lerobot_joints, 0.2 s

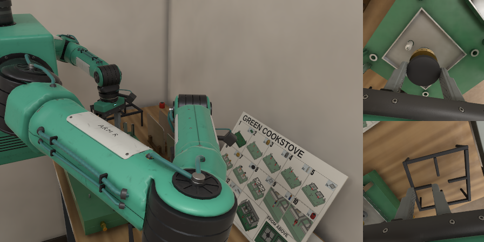R joints 74 74 -83 136 -99 88 -98, 391 -313 212, 0 0 -100, -35 -94 0, 30. L joints 66 55 -88 138 68 -88 23, 363 199 148, 0 0 -100, -87 -49 0, 57. Torso joints 735. Base. Camera 32 -901 717, 45 79 -42, 87 -48 3
{"right_j1.pos": 73.8, "right_j2.pos": 73.7, "right_j3.pos": -82.6, "right_j4.pos": 135.6, "right_j5.pos": -99.0, "right_j6.pos": 87.7, "right_j7.pos": -98.0, "right_grip.pos": 28, "left_j1.pos": 66.1, "left_j2.pos": 54.5, "left_j3.pos": -88.1, "left_j4.pos": 137.6, "left_j5.pos": 67.5, "left_j6.pos": -88.3, "left_j7.pos": 22.6, "left_grip.pos": 52, "t1.pos": 735.1, "forward.pos": 0.0, "left.pos": 0.0, "turn_left.pos": 0.0}

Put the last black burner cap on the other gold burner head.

{"right_j1.pos": 73.8, "right_j2.pos": 73.7, "right_j3.pos": -82.6, "right_j4.pos": 135.6, "right_j5.pos": -99.0, "right_j6.pos": 87.7, "right_j7.pos": -98.0, "right_grip.pos": 28, "left_j1.pos": 65.6, "left_j2.pos": 54.4, "left_j3.pos": -88.4, "left_j4.pos": 137.2, "left_j5.pos": 66.8, "left_j6.pos": -88.0, "left_j7.pos": 22.4, "left_grip.pos": 43, "t1.pos": 735.2, "forward.pos": 0.2, "left.pos": 0.1, "turn_left.pos": 0.0}
